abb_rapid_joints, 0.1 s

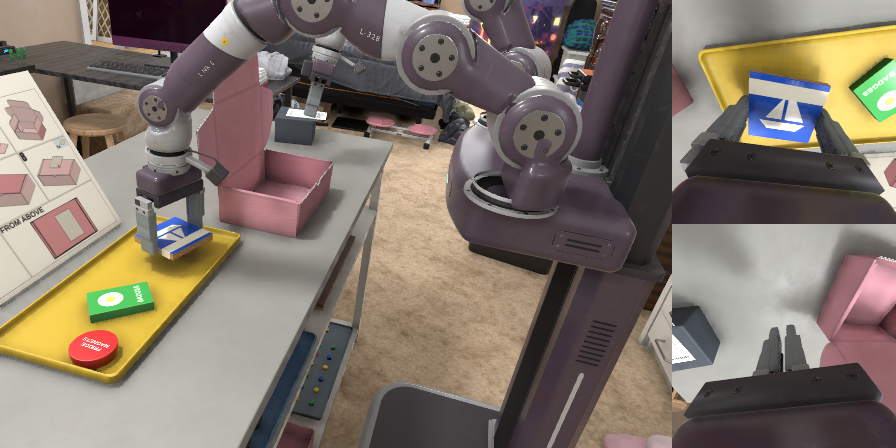R joints 18 34 14 87 21 43 -54, 516 -277 944, 13 21 -97, -37 92 15, 10. L joints 6 62 -2 74 0 44 -21, 577 246 850, 2 0 -100, 25 97 0, 89. Torso joints 695. Base. Camera 151 875 1283, 20 -86 -47, -96 -28 10
T_ROB_R: MoveAbsJ [17.8,33.8,14.2,87.5,21.1,42.7,-54.0], vmax, fine, tool0;
T_ROB_R: g_MoveTo 10.0;
T_ROB_L: MoveAbsJ [6.4,62.4,-1.9,74.0,0.2,44.4,-21.3], vmax, fine, tool0;
T_ROB_L: g_MoveTo 89.5;
Set_torso [694.7];
Set_base [0.0,0.0,0.0];

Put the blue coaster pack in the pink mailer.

T_ROB_L: MoveAbsJ [5.8,55.8,-0.5,81.1,0.6,41.7,-19.0], vmax, fine, tool0;
T_ROB_L: g_MoveTo 83.6;
Set_base [0.1,0.0,0.0];
